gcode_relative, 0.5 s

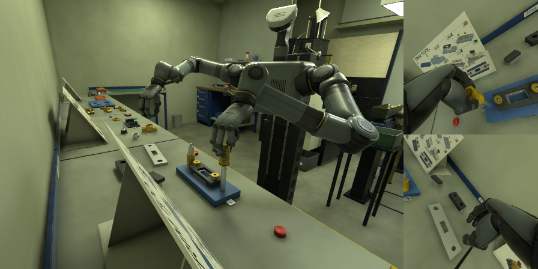R 563 -318 1037, 1 1 -100, 97 26 2, 29, tips 17 24 123, 26 70 125, 6 70 125, -13 40 67. L 592 144 1018, -1 1 -100, -99 -10 0, 24, tips 17 -26 123, 25 -66 125, 6 -65 124, -13 -42 57. Base. Camera 998 480 1232, -65 -69 -31, -73 68 2

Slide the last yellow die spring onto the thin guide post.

T1 G91 G1 X0.0 Y0.0 Z0.0 A0.0 B0.0 C0.0 S29.2
T2 G91 G1 X0.5 Y0.0 Z-63.4 A0.0 B0.0 C0.0 S9.0
